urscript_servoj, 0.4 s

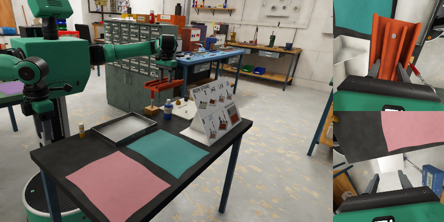R joints 115 52 -111 103 -76 86 139, 577 -296 1029, 0 -1 -100, 100 -2 0, 56. L joints 104 60 -89 104 100 -101 -45, 557 352 1081, 0 1 -100, -100 -1 0, 47. Torso joints 602. Base. Camera 1272 -530 1404, -57 72 -40, 77 64 6
servoj([2.0002, 0.9098, -1.9396, 1.7972, -1.3282, 1.4993, 2.4211]) # right
rq_move(126) # right
servoj([1.8229, 1.0558, -1.5549, 1.8072, 1.7389, -1.7702, -0.7926]) # left
rq_move(145) # left
set_torso([0.602])
set_base([0.000, 0.000, 0.0000])

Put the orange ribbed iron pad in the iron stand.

servoj([1.7896, 1.1773, -1.5744, 1.6842, 1.6680, -1.7569, -1.0457]) # left
rq_move(158) # left
set_base([0.000, 0.000, 0.0002])
